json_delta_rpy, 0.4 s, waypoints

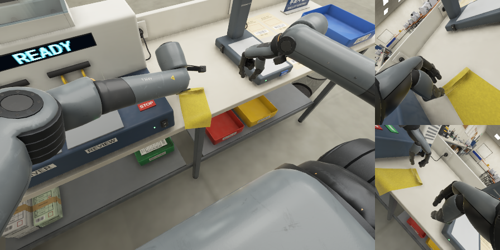R 468 -467 917, -1 0 -100, 97 26 -1, 4, tips 17 32 124, 25 61 125, 6 44 75, -13 40 67. L 604 -265 860, 3 -2 -100, -88 48 -3, 22, tips 17 -27 123, 25 -66 125, 6 -66 125, -13 -40 67. Head -28 56. Camera 113 -34 1364, 49 -26 -83, -47 -88 0

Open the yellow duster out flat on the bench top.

{"right": {"position": {"x": 0.1, "y": 0.0, "z": 0.0}, "thumb": {"thumb_x": -0.3, "thumb_y": -0.6, "thumb_z": -0.2}, "index": {"index_x": 0.0, "index_y": 0.5, "index_z": 0.3}, "middle": {"middle_x": 0.0, "middle_y": 0.0, "middle_z": 0.3}, "ring": {"ring_x": 0.1, "ring_y": 0.2, "ring_z": -0.6}}, "left": {"position": {"x": -5.3, "y": -1.0, "z": -14.0}, "rotation": {"roll": -1.5, "pitch": -2.7, "yaw": 3.9}, "grip": 0.13, "thumb": {"thumb_x": 0.1, "thumb_y": -5.6, "thumb_z": -1.0}, "index": {"index_x": -0.3, "index_y": 4.7, "index_z": -0.9}, "middle": {"middle_x": 0.0, "middle_y": 5.6, "middle_z": -1.0}, "ring": {"ring_x": -0.2, "ring_y": -0.5, "ring_z": -0.7}}, "head": {"pan": 0.1, "tilt": 0.0}}
